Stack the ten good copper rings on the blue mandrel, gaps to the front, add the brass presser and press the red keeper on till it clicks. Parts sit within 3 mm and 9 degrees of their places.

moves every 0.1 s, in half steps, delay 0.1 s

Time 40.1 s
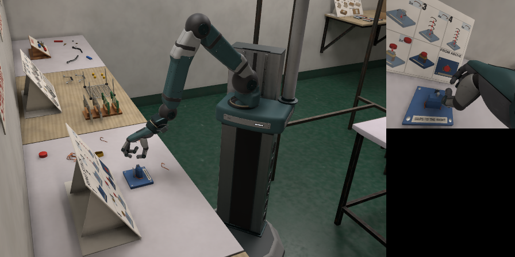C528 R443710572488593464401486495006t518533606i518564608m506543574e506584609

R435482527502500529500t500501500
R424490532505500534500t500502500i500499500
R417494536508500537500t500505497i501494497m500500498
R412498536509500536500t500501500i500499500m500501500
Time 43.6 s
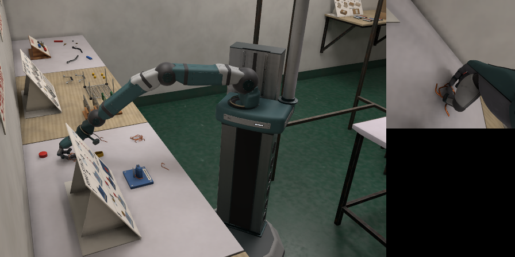C528 R366732604483598512406487468000t518537607i519557608m507543574e475637621

Rt500501500
Rt500503500
Rt500499499i499500500
Rt501505496i501495497m500500499
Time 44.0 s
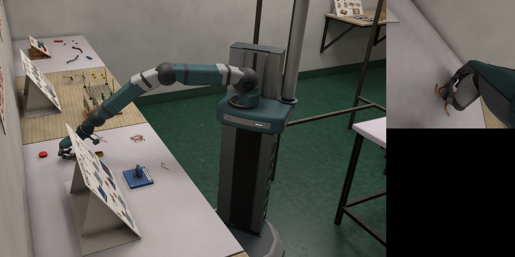C528 R366732604483598512406487468000t518539607i519553608m507543574e475637621

Rt501510493i502490494m500500497
Rt501512493i502489493
Rt501508496i501493496m500500497
Rt501506497i501495497m500500497
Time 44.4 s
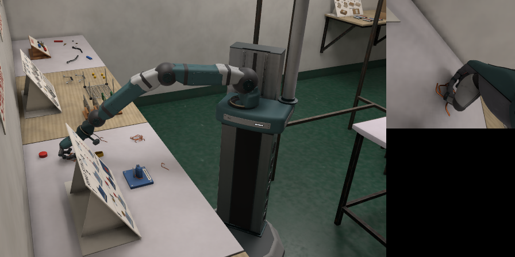C528 R366732604483598512406488468000t518539606i519552608m507543572e475637621

Rm500500497
Rm500500497
Rm500500497
hold
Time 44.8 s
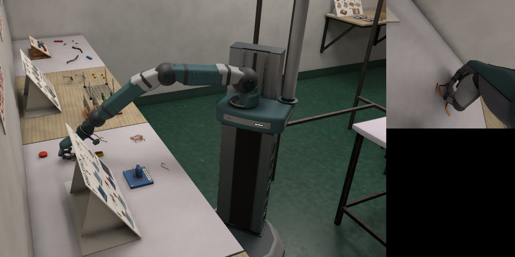C528 R366732604483598512406488468000t518539606i519552608m507543568e475637621

Rm500500497
hold
R500494500t500505498m500501498
R500486500t500504498m500501498
R502476499i500496497
R505470496499502498500m500501499
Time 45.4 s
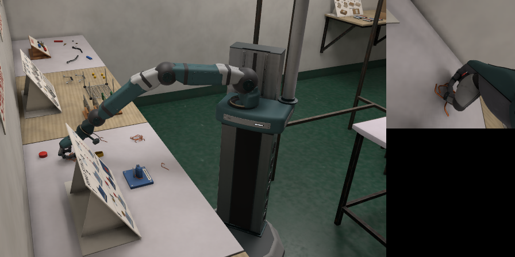C528 R366731604483598512406488468000t518539606i519552608m507544564e475636621

R513470490493506498500i501496497
R525478483486510495500
R539490473482516493500
R549498465477520492500
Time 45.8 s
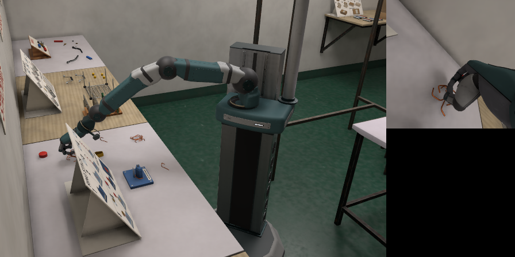C528 R368726602485599508405488472000t518539606i519552608m507545563e476629621

R554504462476522491500
R552506463476522491500
R547508467478520491500
R539510473481516492500
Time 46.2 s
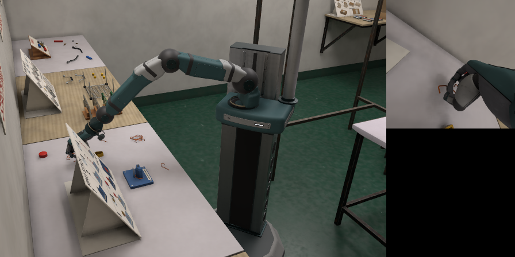C528 R379726594490599492401490489000t518539606i519552608m507545563e479621618

R529514478488512494500
R519518486492508496500
R510514493
hold
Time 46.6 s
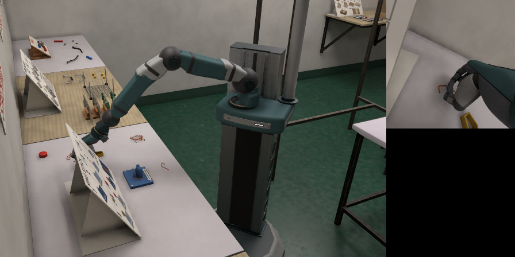C528 R385728589493598483400493499000t518539606i519552608m507545563e480619616

hold
hold
R502502499496502508500
R502504499492504519500
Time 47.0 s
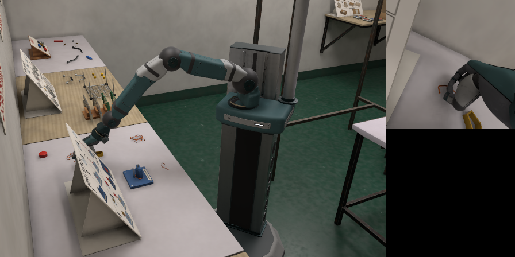C528 R386729589493598482400493500000t518539606i519552608m507545563e480619616

R504506499488506524500
R504508499488506524500
R503508500488504524500i501495497
R503508500490504523500t500503499i501496497
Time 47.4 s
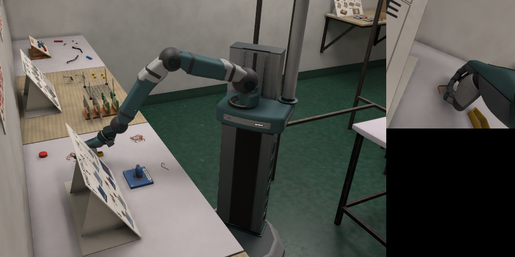C528 R386730589477594475403477505000t518539606i519552608m507545563e480619616

R502508499494502515500
R500508500
Rt500501499i500499499
Rt500499500i500501500
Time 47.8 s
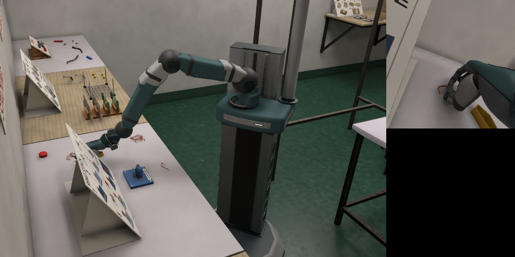C528 R386731589468591472405469507000t518539606i520552608m507545563e479621615

R500506500500500500500t500496500i500503500
Rt500494500i500505500
Rt500492501i499507500m500499505
Rt499492502m500498507
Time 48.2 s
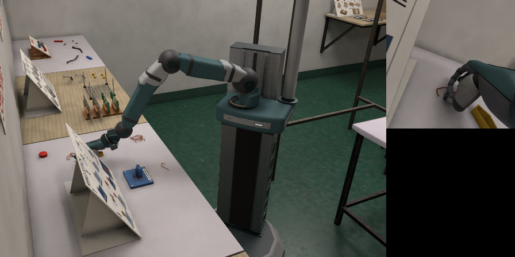C528 R385731589468591472405469507000t518538604i520556607m507545563e479621616

Rt499491503m500498507
R503508498t499492503m500500506
Rt498492503i499500500m500500505
Rt499492503
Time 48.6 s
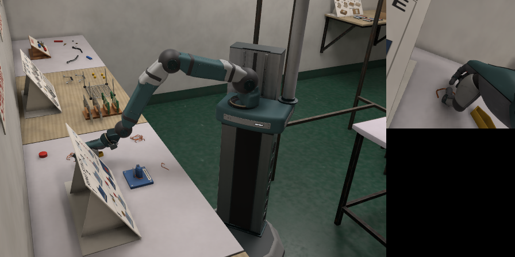C528 R385730588468591472405469507003t518534605i519560608m507543571e479621615

hold
hold
R504504502t499494502
R504494502
R501484502502500499500t499496501
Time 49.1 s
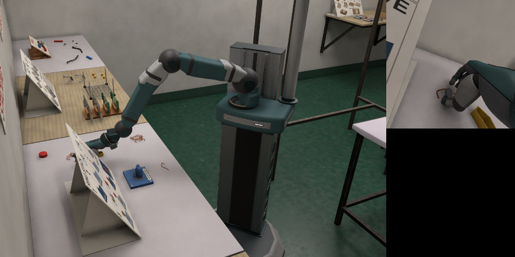C528 R386730588469591472405469507006t518531607i518560608m507543574e479621615

R498474504502500496500t499499499
R498476507506498488500t500506498
R498486507510498483500
R495494506512496476500t501506499
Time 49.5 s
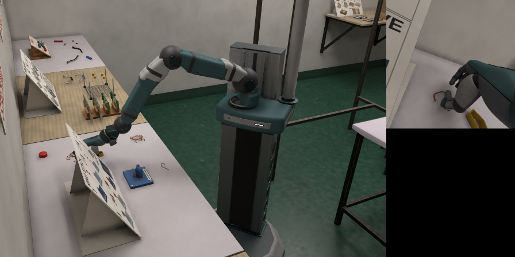C528 R386726589472592474404473506009t517528607i518560608m507543574e481617616

R496500508514494469500
R496504508513494470500
R498508507510496477500
R499516506508496484500
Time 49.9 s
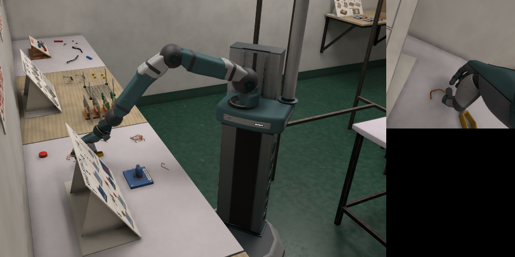C528 R386726591491598482400491501003t518534606i518560608m507543574e481616616

R498520504504498489500
R500516503
hold
hold
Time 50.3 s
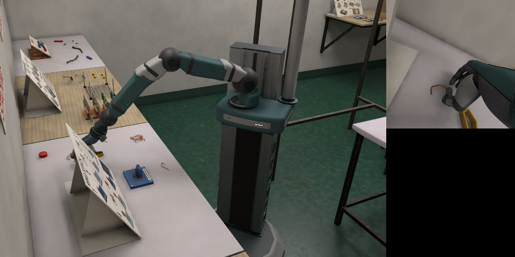C528 R386730591500599485400500499003t518534606i518560608m507543574e479620617

hold
hold
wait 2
R499508498
R499516498
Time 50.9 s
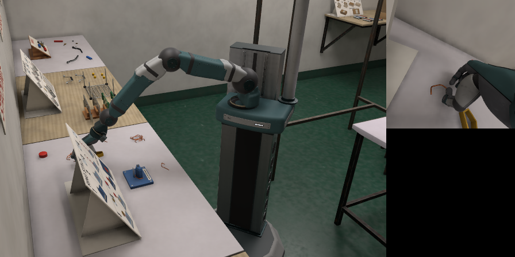C528 R386730592500599485400500499003t518534606i518560608m507543574e479620617

R499520498
R500516500
hold
Rt500499500i500499500
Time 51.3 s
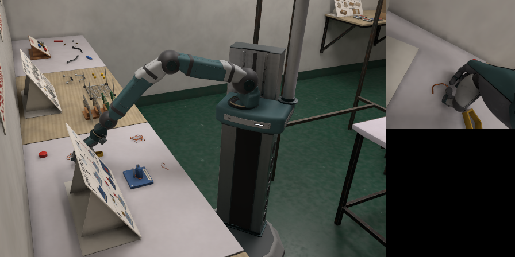C528 R386733591500599485400500499002t518534606i518560607m507543574e478622616

Rt500501499i501496499m500500498
Rt501507497i502492496m500500497
R503506500t501512494i502487493m500500497
Rt501512494i502489494m500500497
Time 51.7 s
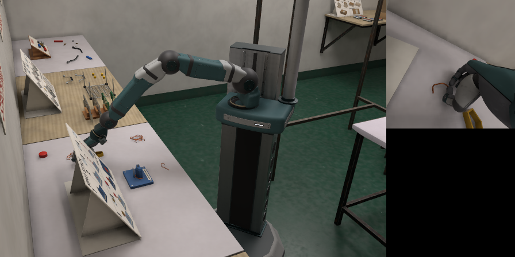C528 R386733591500599485400500499000t518538604i520554605m507543572e478622616

Rt501510495i502491496m500500497
R500502500t501509496i501493498m500500497
Rt501510496i502492497m500500497
Rt501510495i502491496m500500497
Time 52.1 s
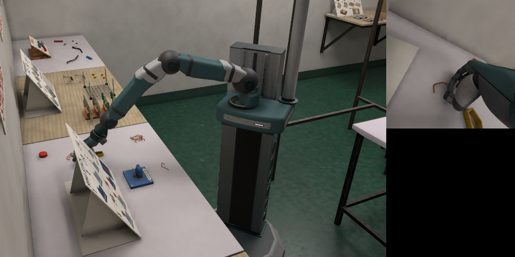C528 R386733591499599485400499499000t519541604i520551604m507543568e478622616

Rt501511494i501490495m500500497
Ri502490495m500500497
Rt501512494m500501498
hold
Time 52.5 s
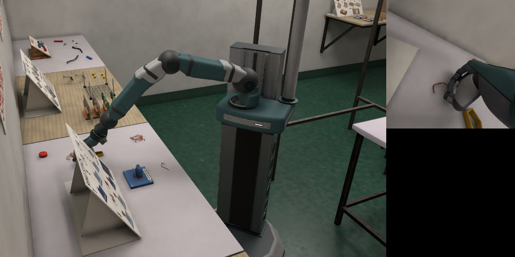C528 R386733591499599485400499499000t519540604i520551605m507543564e478622616

Rm500501499
Ri502490494
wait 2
R500500500t501511494i502490495
R500492500i502491496
R500480500t501510495
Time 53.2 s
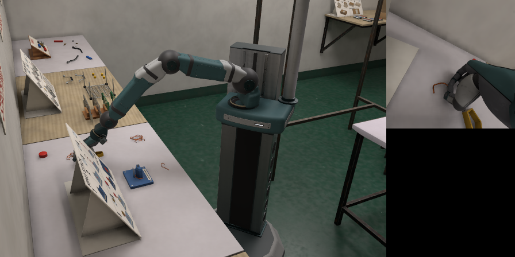C528 R386733591500599485400499499000t518541605i520551606m507545563e479622616

R502466499t501509495i502492496
R509450498500500503500t501510494m500501500
R518438494499500508500t501511494i502491495
R542436486493498518500
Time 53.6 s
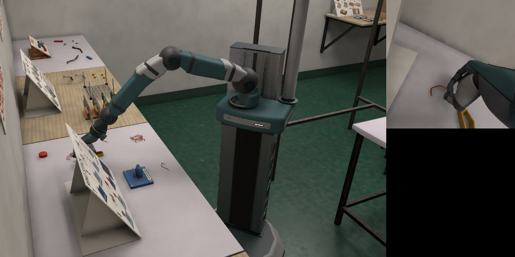C528 R386726591499599485400499499000t518541606i519551607m507545563e480617617

R564440479489498528500
R581448474487498532500
R587456472484498532500
R594464469485496526500
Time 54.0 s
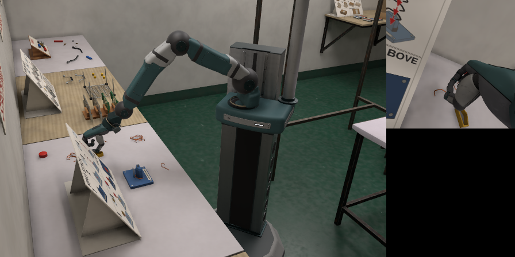C528 R397714587482596478402481499000t518541606i519551607m507545563e489601616

R602472463486494518500
R607478462488494507500
R607486459489492498500
R604494459495492486500
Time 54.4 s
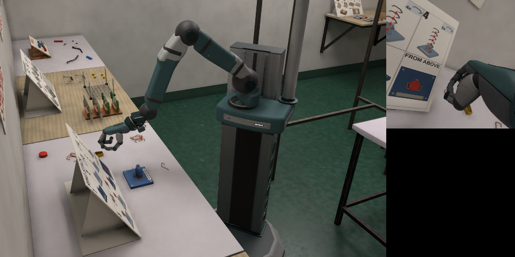C528 R417707581469590469406467498000t518541606i519551607m507545563e497591613

R601504458498492477500
R588516464501492474500
R570526470503492478500
R543532480504496485500
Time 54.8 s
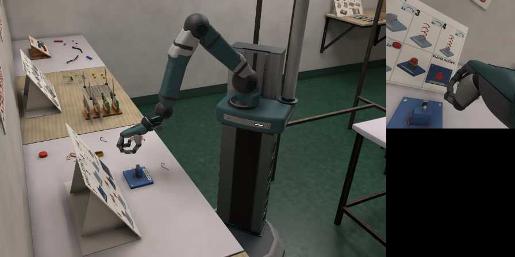C528 R438707574482592465403478494000t518541606i519551607m507545563e505585610

R522534489501498492500
R508524494
hold
R502500499
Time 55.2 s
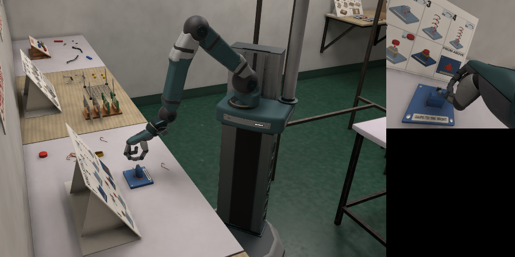C528 R444713571489593466401486492000t518541606i519551607m507545563e504586607

hold
hold
hold
hold
R500494500t501509495i502493496m500499501
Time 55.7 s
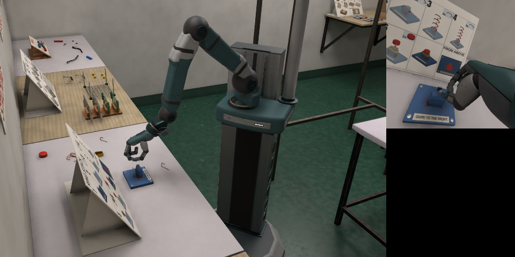C528 R444713571489593466401486492000t518541606i519551607m507545563e504586607

R500488500t500503497i500499498m499499505
R496478501t500496500i499506500m499499508
R490470503500500503500t500493501i499509501m500499509
R473472511500502510500
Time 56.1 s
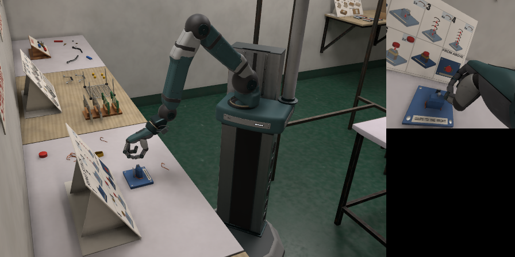C528 R443710571489593466401485492000t518539605i519554607m506544569e506585608

R452480519499502516500
R427492526500504523500m500500502
R412502529501506524500
R405514534504506519500
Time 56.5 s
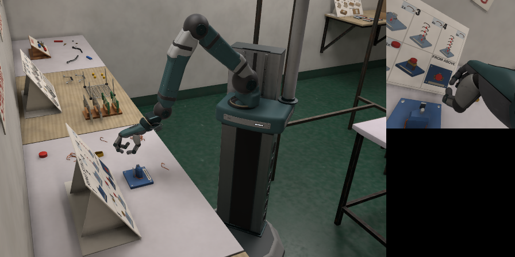C528 R432707575477591466404473494003t518534607i518560608m507543574e504585610

R401520535508504514500
R399526536512504503500
R401532535514504495500
R405536534516504485500
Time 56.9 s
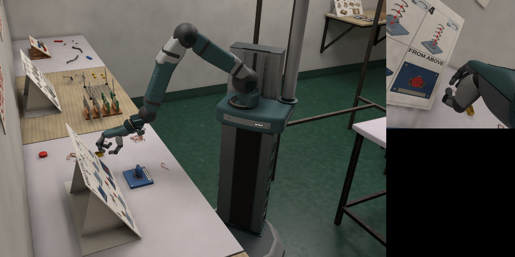C528 R411711581470592473405468495003t518534607i518560608m507543574e495594613

R410542533518502477500
R417542530517500472500
R425542527515500471500
R440540523512500473500
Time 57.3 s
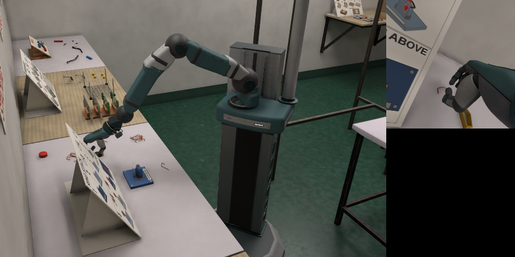C528 R394720588486598484401485493003t518534607i518560608m507543574e486605615

R452538519510500477500
R470536513506500485500
R483534508
R495522504
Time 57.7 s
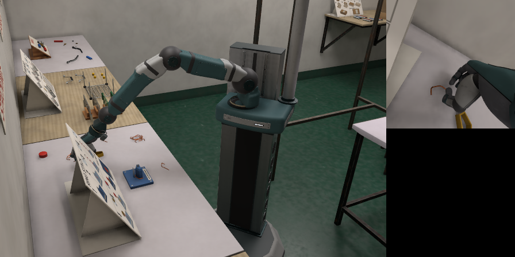C528 R386728591501600490400500492003t518534607i518560608m507543574e480618616

hold
hold
hold
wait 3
R498508501502498499500
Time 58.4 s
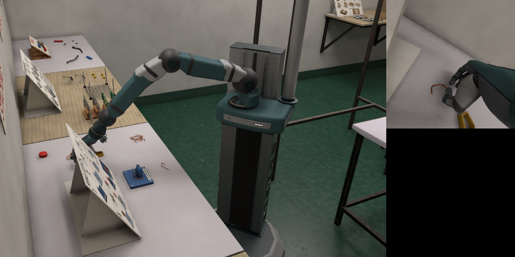C528 R385730591500600490400500492003t518534607i518560608m507543574e479621616

R497516500
R499518498
R500514500
hold
